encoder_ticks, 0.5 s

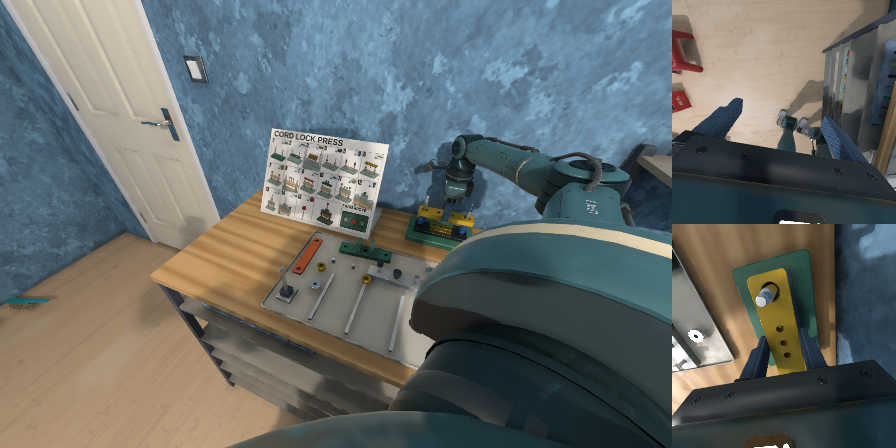R joints 36 85 -43 53 91 -82 -59, 323 -718 915, 0 0 -100, 43 -90 0, 40. L joints 98 75 -79 129 94 -99 63, 365 300 1076, 17 3 -98, 17 -99 0, 110. Torso joints 415. Base. Head -42 38. Camera 93 -58 1356, 58 -53 -62, -67 -74 0
2454,3014,1561,2654,3082,1118,1373,40,3159,2899,1154,3510,3122,921,2770,110,415,0,0,2048,1570,2482

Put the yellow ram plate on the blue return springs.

2455,3012,1561,2653,3080,1117,1373,54,3159,2899,1154,3510,3122,921,2770,110,415,0,0,2048,1571,2482
